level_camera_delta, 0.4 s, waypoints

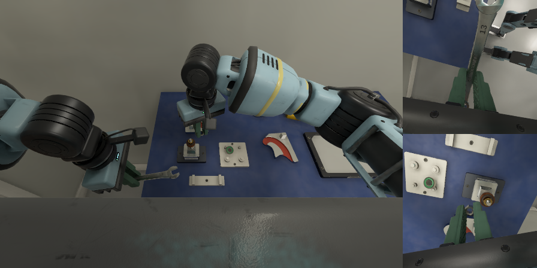R 0 420 313, 0 100 -1, -90 -1 -43, 13. L -160 408 164, 21 98 1, 7 0 -100, 12. Base. Head 0 54. Camera 552, 0 81 59, 100 0 0

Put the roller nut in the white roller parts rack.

R540506505501553500496 L500500500500500500488 E500500
